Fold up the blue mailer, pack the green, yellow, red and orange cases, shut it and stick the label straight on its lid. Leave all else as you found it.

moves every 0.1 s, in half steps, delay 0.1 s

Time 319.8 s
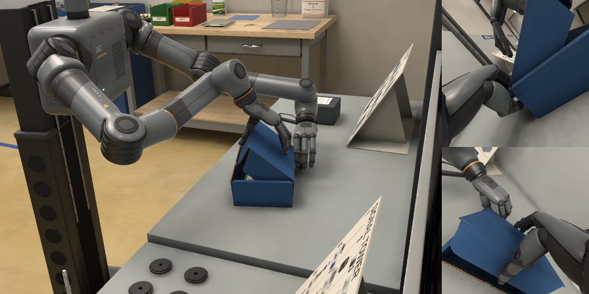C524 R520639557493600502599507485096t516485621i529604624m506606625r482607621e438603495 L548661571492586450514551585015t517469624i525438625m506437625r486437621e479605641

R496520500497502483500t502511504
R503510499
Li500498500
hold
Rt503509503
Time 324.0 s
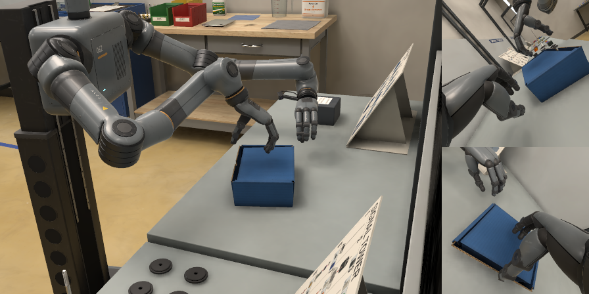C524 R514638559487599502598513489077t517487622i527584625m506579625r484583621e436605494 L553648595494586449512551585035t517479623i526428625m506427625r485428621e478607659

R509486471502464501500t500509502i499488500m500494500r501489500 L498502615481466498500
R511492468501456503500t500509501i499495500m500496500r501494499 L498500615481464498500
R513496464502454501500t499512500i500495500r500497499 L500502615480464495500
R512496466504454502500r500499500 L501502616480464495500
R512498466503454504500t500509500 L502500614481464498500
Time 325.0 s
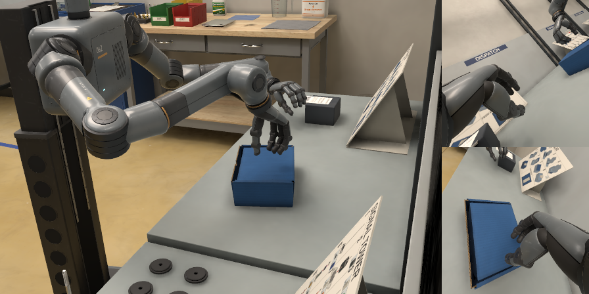C524 R520635542486599493574515565034t517519624i526570625m506570625r485570621e432594485 L555647658541564435467577554035t517479623i526428625m506427625r485428621e445621692

R511498468502454501500t500503500i500501500m500501500 L500504609482464496500
R510500469502454501500m500501500 L500504606482466496500e477506507
R510500469501456503500 L501502598484468497500
R509498473499462502500 L501500585487472496500
R508498479500472500500 L501502563490478497500
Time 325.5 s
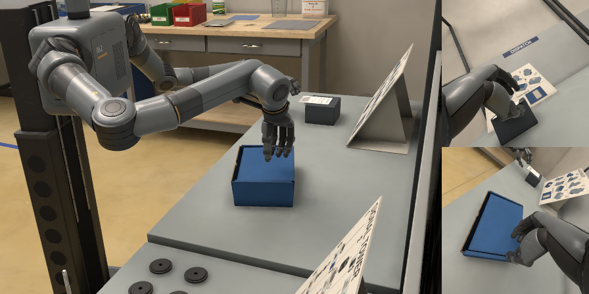C524 R523634533488599489541515590031t517523624i526571625m506570624r485570621e437591487 L556647687563552442457585529035t517479623i526428625m506427625r485428621e437624694

R505500485500482500500 L501502543494486499500
R502500492 L501500521496494498500
R501500498500498500500
hold
hold
hold
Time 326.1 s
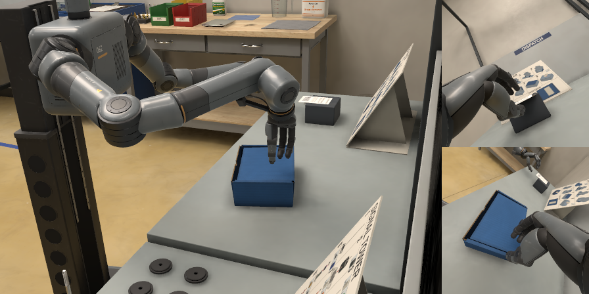C524 R524634530489599488530515594031t517523624i526571625m506570624r485570621e440590489 L556647695569548445456587521035t517479623i526428625m506427625r485428621e437624693

hold
R498500499
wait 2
L517506493500498500500
L535514483
L543514481
L542508482500498500500
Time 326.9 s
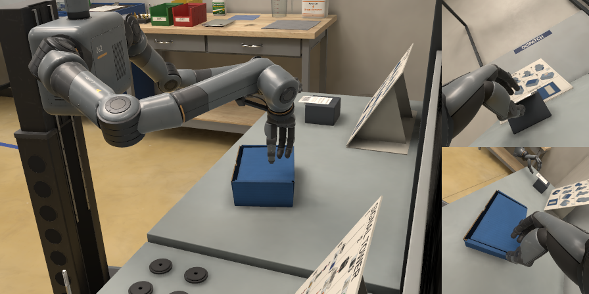C524 R524634530489599488530515594031t517523624i526571625m506570624r485570621e440590489 L561649693569548446456587520035t517479623i526428625m506427625r485428621e441624691

L534504485
L520502490
L509500495
hold
hold
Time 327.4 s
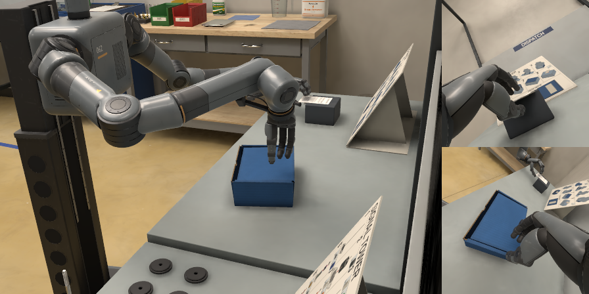C524 R524634530489599488530515594031t517523624i526571625m506570624r485570621e440590489 L568650690570548446456587520035t517479623i526428625m506427625r485428621e450621688

Lt500497500i500503500m500504499r500503500
Lt500495500i499506500m500506499r500505500
Lr500505500
Lt500496500i499506500m500505500r500505500
Lt500496500i499506500m500504500r500505500
Li499506500m500504500r500505500
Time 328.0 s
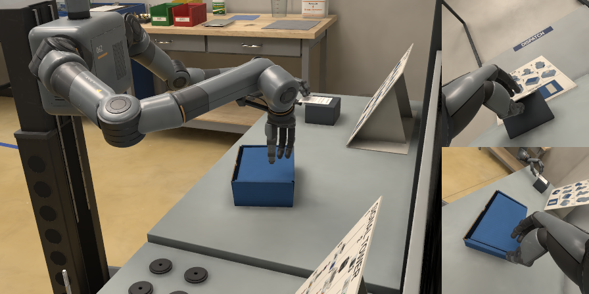C524 R524634530489599488530515594031t517523624i526571625m506570624r485570621e440590489 L567650690570548447455587520022t517473623i525435625m506434624r486434621e449621688

Lt500496500i499506500m500505500r500505500
Lt500496500i499506499m500504500r500505500
Lt500496500i499506499m500504500r500505500
Lt500496500i499506500m500505500r500505500
Lt500496500r500505500
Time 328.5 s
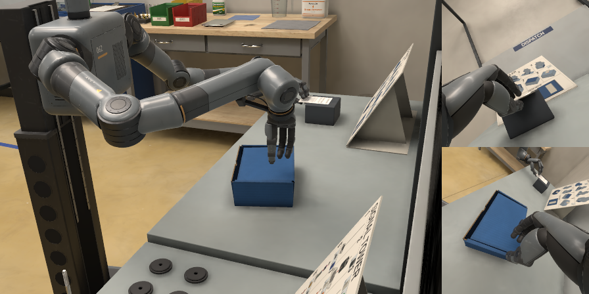C524 R524634530489599488530515594031t517523624i526571625m506570624r485570621e440590489 L567650690570548447455587520009t517468624i524445624m506441624r486442621e449621688

Lt500495500i500504500m500505500r500506500
Lt500495500m500505500
Lt500499500m500502500r500501499
Lt500496498i500503498m500500499r500502499
Lt501491497i500505498m500500499
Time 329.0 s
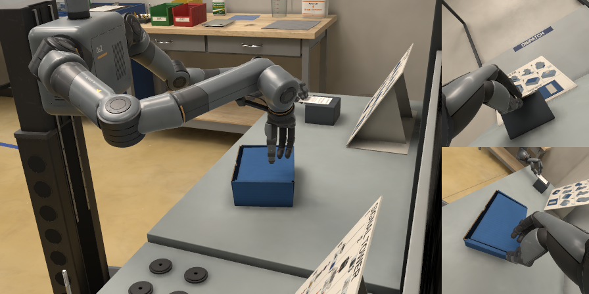C524 R524634530489599488530515594031t517523624i526571625m506570624r485570621e440590489 L567650690570548447456587520002t517465624i524448625m506446625r487446621e449621688

Lt501489496i500506498m500501499
Lm500502499
Li499506498m500503499
Lr500503499
hold
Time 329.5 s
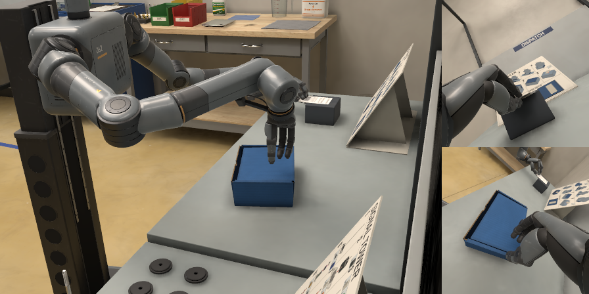C524 R524634530489599488530515594031t517523624i526571625m506570624r485570621e440590489 L567649690570548447456587520000t517463623i524449625m506446624r487446621e449621688

Lm500502499
hold
L500500500
L500492500
L500484500
L503470499e487498514
L505456498499500497500e487496514
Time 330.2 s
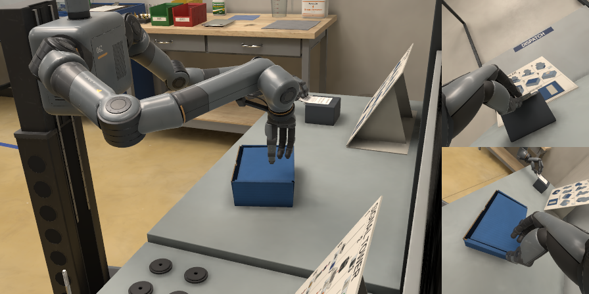C524 R524634530489599488530515594031t517523624i526571625m506570624r485570621e440590489 L568648690570548447456587520000t517462623i524449625m506447624r487447621e448622689

L505442498498500495500e487498514
L503436499498500495500e484498515
L505432498498500495500
L505434498497500496500
L503460499
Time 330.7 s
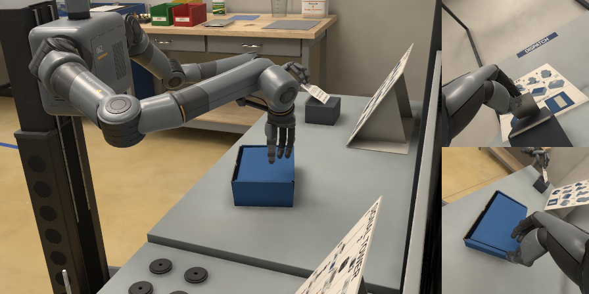C524 R524634530489599488530515594031t517523624i526571625m506570624r485570621e440590489 L569633689571545446458589519000t517461622i524449625m506446624r487449620e445621693

L500486500
hold
hold
L493500479499498497500t502494499i500506498m500502499
L482498456498496499500
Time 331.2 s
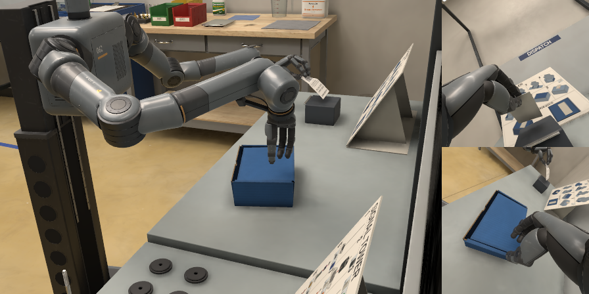C524 R524634530489599488530515594031t517523624i526571625m506570624r485570621e440590489 L569627689571544446459589518000t517461622i524449625m506446624r487449620e444620694

L470500434497494501500
L464498418498494499500t501493498i499507498m500503499e436526498
L462500408498494499500
L464500409497494501500
L464500409497494501500
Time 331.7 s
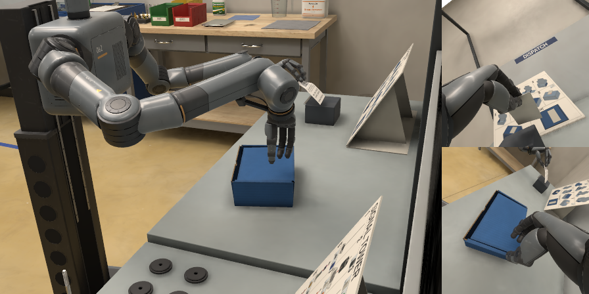C524 R524634530489599488530515594031t517523624i526571625m506570624r485570621e440590489 L562627671574543449458590515000t517462623i524450625m506447624r487449620e430627693

L463498411496496498500e459508502
L460498412496496498500e466502506
L462500413497494501500e471498508
L463500411497494501500
L464500409498494499500
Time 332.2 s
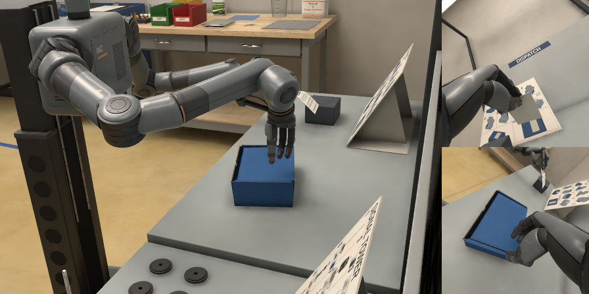C524 R524634530489599488530515594031t517523624i526571625m506570624r485570621e440590489 L552627647577542452457590510000t517462623i524450625m506447624r487449620e419629694

L464498409498496499500
L463498411497496501500e509490509
L463498411497494501500e511502496
L463500411497494501500e511512483
L463500411497494501500e509520471
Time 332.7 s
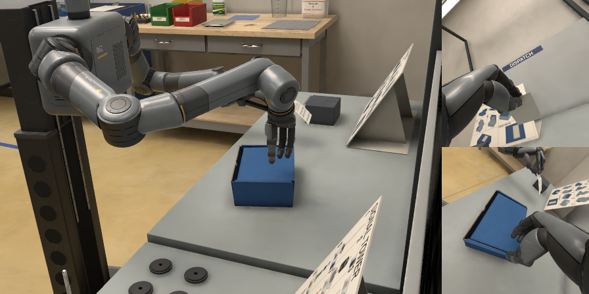C524 R524634530489599488530515594031t517523624i526571625m506570624r485570621e440590489 L542627622580541456457590505000t517462623i524450625m506447624r487449620e419627695

L463500411498494499500t502492497m500504498e506526461
L463500411498494499500e503532453
L462500413497494501500e500534445
L461500410497494501500e498534439
L461498410497494501500e495532433
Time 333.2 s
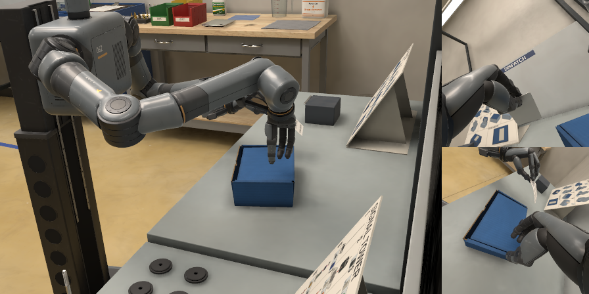C524 R524634530489599488530515594031t517523624i526571625m506570624r485570621e440590489 L531627598582540460456590500000t517462623i524450625m506448624r487449620e420635684

L463498411497496501500e493530428
L463500411498496499500e492526425
L463500411498494499500e495520424
L466502415497494501500e499514428
L469512423497494501500e516506448
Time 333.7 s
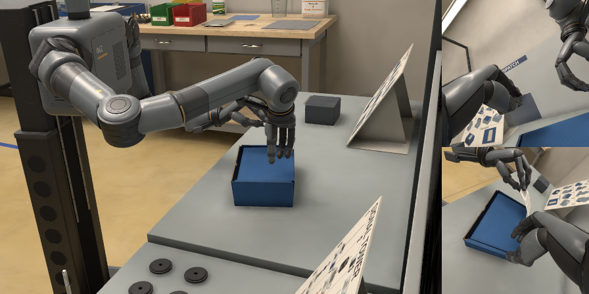C524 R524634530489599488530515594031t517523624i526571625m506570624r485570621e440590489 L521627573584539464456590496000t517462623i524450625m506448623r487449620e418643664

L472524433497496501500e537500469
L482532458e538496490
L491534482499498502500e520498496
L490536497500498504500
L484536501501500507500
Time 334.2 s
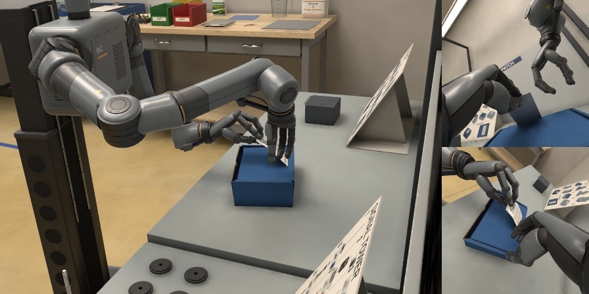C524 R524634530489599488530515594031t517523624i526571625m506570624r485570621e440590489 L515633559585539466456589492000t517462623i524450625m506448623r487449620e425643656

L483536503503500512500
L485536504503500517500e498498508
L490530502503500517500e510496512
L493524501502500514500e512498508
L496514500e506500505
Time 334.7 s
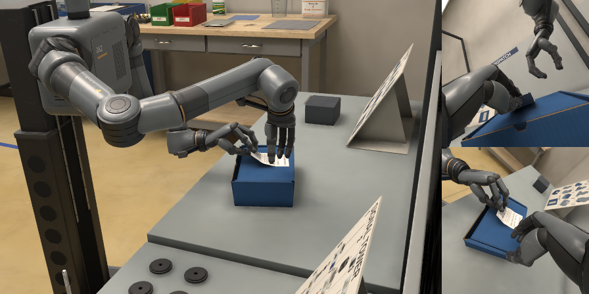C524 R524634530489599488530515594031t517523624i526571625m506570624r485570621e440590489 L511643559580550467446584494000t517462623i524450625m506448623r487449620e423643658

Le504500502
hold
hold
R506510510 L498500499499502502500
R511520519 L499500497499504502500
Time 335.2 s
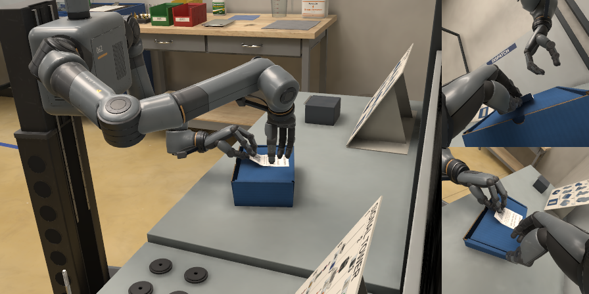C524 R524634530489599488530515594031t517523624i526571625m506570624r485570621e440590489 L511645559579552468443582494000t517462623i524451625m506448623r487448621e424643658

R513524524 L500500496500506500500
R513524524500500500500 L500500496500506500500
R512524521 L500500496500504500500
R511522519 L500500496500504500500
R506514512
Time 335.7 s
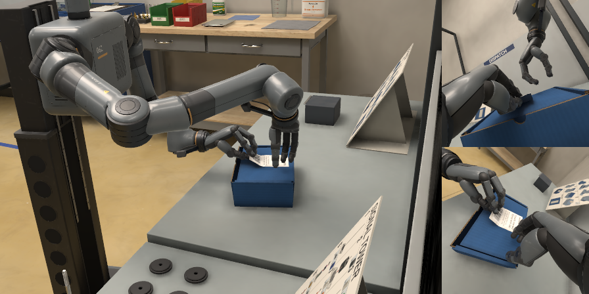C524 R527640536488599488530515594031t517523624i526571625m506570624r485570621e443593494 L511645559577553464442582496000t517462623i524450625m506448623r487448621e425642660

hold
R500500500
hold
R501500503
R502504523500498500500
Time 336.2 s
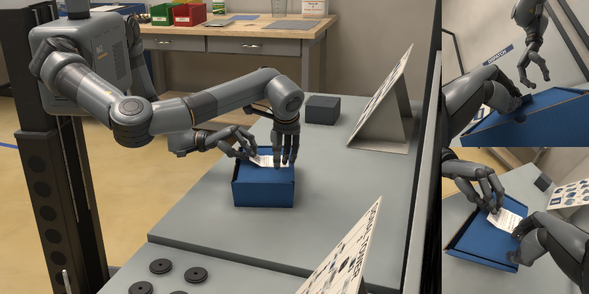C524 R528642537489599488530515594031t517523624i526571625m506570624r485570621e444593495 L511645558577553463442582497000t517462623i524450625m506448623r487448621e425642660

R505506545
R506510556
R506514556e517502524
R505516545
R502516528
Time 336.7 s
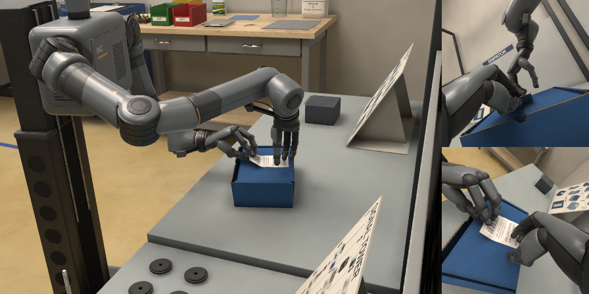C524 R529644549489599488529515595031t517523624i526571625m506570624r485570621e447594500 L511645558577553463442582497000t517462623i524450625m506448623r487448621e425642660

R500516513
R501514503
R500508500
Rm500501501
hold
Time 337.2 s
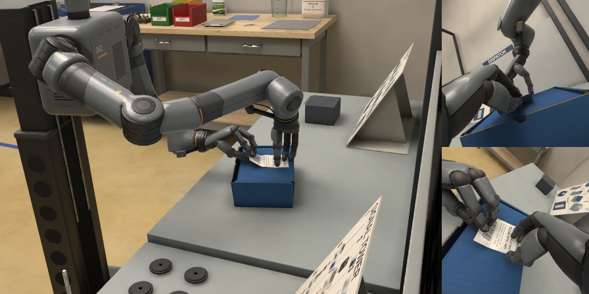C524 R530647553489599488529515595030t517523624i526570625m506569624r485570621e448596502 L510645558577553463442582497000t517462623i524450625m506448623r487448621e425642660

hold
Rm500502502 L501498498t501496499i500503499m500501499
L501494498t500499500i500501500m500501500
L498492499t500501500i500499500m500499500r500499500
Rm500503502 L497492501t500502500i500497500m500498500r500497500
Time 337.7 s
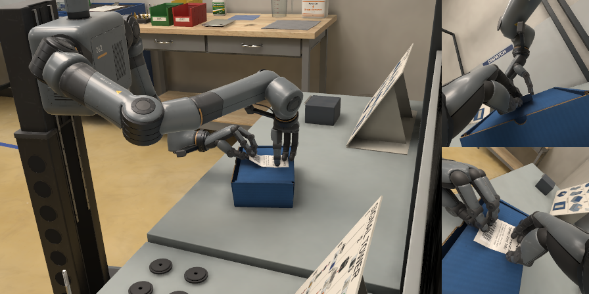C524 R530647553489599488529514595030t517523624i526570625m506569624r485570621e448596502 L511644558577553463442582497000t517463623i524450625m506448623r487449621e425642660

Rm500504502 L491492500t500502500i500496501m500497500r500496500
L484494501t500502499i501491502m500497500r500496500
Rm500505502 L472494502t501508500i501484500m500491501r499491500
L467494504t501510500i501486501m500491501r499490500
Rm500505502 L462494504t501510500i501490499m500492501
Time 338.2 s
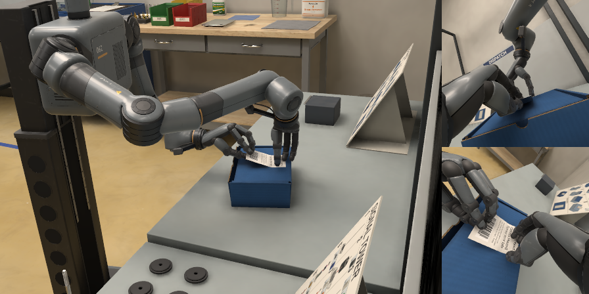C524 R530647553489599488529514595030t517523624i526570625m506569624r485570621e448596502 L508643558577553464442582497008t516468623i524445626m506443623r487443620e424642661

L465496503t500507499
Rm500505502 L481498502i500498499
L496500500
Lt500500501
Rm500506502 Lt500499501
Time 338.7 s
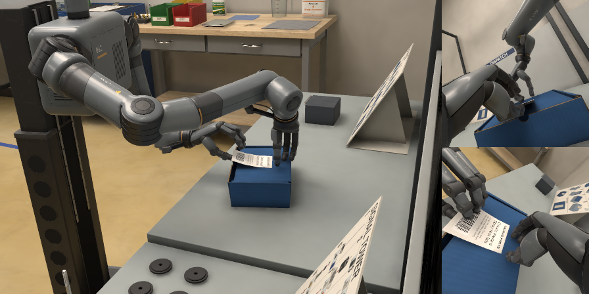C524 R530647553489599488529514595030t517523624i526570625m506569625r485570621e448596502 L501642559577553463442582497027t517479623i525435624m506435624r486435620e420642663

Lt500497501
Rm500506501 Lt500497500
Lt500497500
hold
Rm500506502 Lt500498500
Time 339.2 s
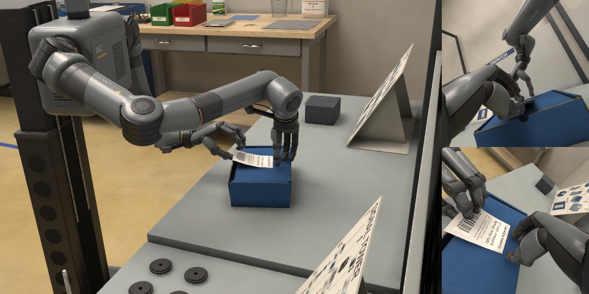C524 R530647552489599488529515595031t517523624i526570625m506570624r485570621e448596502 L501642559577553463442582497024t517476624i525435624m506435624r486435620e420642663

hold
Lt499499500
Lt499499500
Li500504500m500505500r500504500
hold
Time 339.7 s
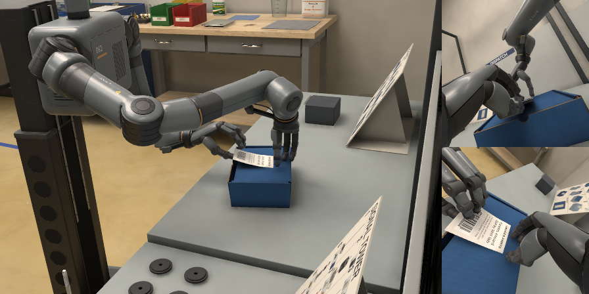C524 R530647552489599488529515595031t517523624i526570625m506570624r485570621e448596502 L501642559577553463442582497022t516474623i525435624m506435624r486435620e420642663

Rm500507503 Lt500501500i500504500m500505500
Li500504500m500505500r500504500
Li500504500m500505500r500504500
Li500505500m500505500r500504500
Li500505500m500505500r500504500
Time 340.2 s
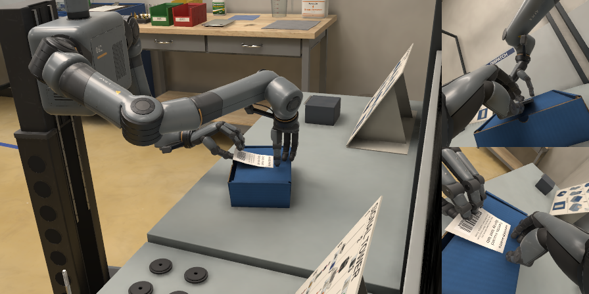C524 R530647552489599488529515595031t517523624i526570625m506570624r485570621e448596502 L501642559577553463442582497016t516474623i525441625m506443625r486441621e420642663

Li500505500m500504500r500504500
Lt501498500m500501500r500505500
Lt501494499i500501499m500500499r501506500
Lt501491498i500502498m500501499
Lm500501499
